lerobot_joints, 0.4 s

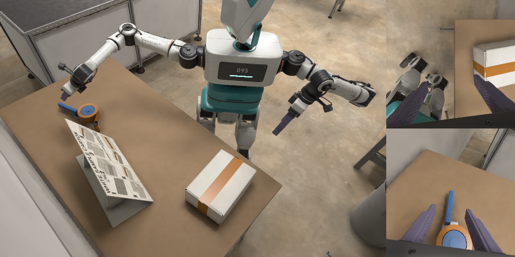R joints 71 112 -79 88 -124 85 94, 156 -830 961, -26 -60 -75, -92 39 0, 64. L joints 79 60 -49 131 109 -100 -51, 327 180 1025, 5 -29 -96, 82 -53 20, 100. Torso joints 327. Base. Camera 1043 -171 1853, -63 -2 -78, -7 100 3
{"right_j1.pos": 71.4, "right_j2.pos": 112.1, "right_j3.pos": -79.3, "right_j4.pos": 88.1, "right_j5.pos": -124.1, "right_j6.pos": 84.9, "right_j7.pos": 93.5, "right_grip.pos": 50, "left_j1.pos": 78.7, "left_j2.pos": 60.0, "left_j3.pos": -49.3, "left_j4.pos": 130.8, "left_j5.pos": 109.2, "left_j6.pos": -100.1, "left_j7.pos": -50.5, "left_grip.pos": 78, "t1.pos": 327.4, "forward.pos": 0.0, "left.pos": 0.0, "turn_left.pos": 0.0}

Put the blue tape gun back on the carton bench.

{"done": true}
